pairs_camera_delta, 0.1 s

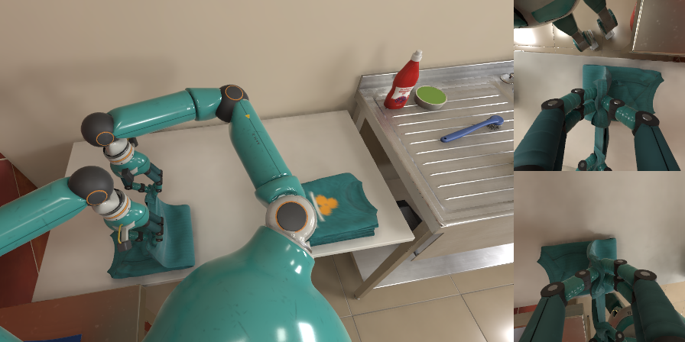R -289 48 807, 16 57 80, 97 -24 -2, 0, tips 0 -8 144, 12 9 146, -12 9 146. L -260 160 722, 16 57 81, -97 24 2, 2, tips 0 9 144, 12 -10 146, -12 -10 145. Base. Camera 842, 0 -60 -80

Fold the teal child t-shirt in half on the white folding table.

R: position x=-21 y=+17 z=+15 rotation rx=+0.4 ry=+1.2 rz=-0.9 grip=-1 thumb thumb_x=+0 thumb_y=+9 thumb_z=-4 index index_x=+0 index_y=-8 index_z=-3 middle middle_x=+0 middle_y=-8 middle_z=-3 | L: position x=-21 y=+17 z=+15 rotation rx=+0.3 ry=+1.6 rz=-1.3 grip=-2 thumb thumb_x=+0 thumb_y=-9 thumb_z=-4 index index_x=+0 index_y=+6 index_z=-3 middle middle_x=+0 middle_y=+7 middle_z=-3 | base forward=+0 left=+0 turn_left=+0.0
